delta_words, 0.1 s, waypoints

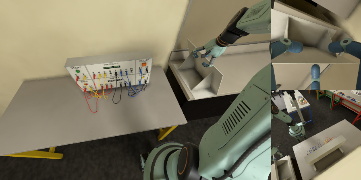R 401 394 512, 1 93 36, -10 -36 93, 50, tips 0 -33 134, 29 16 134, -29 16 134. Base. Head -9 54. Camera 762, 0 81 58, 100 0 0

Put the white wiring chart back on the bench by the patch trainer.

R right 16 up 14 away 29 tipnear 10 ccw 25 tipright 13 close 1t500501500i500500501m500500501 B500501500 E501500
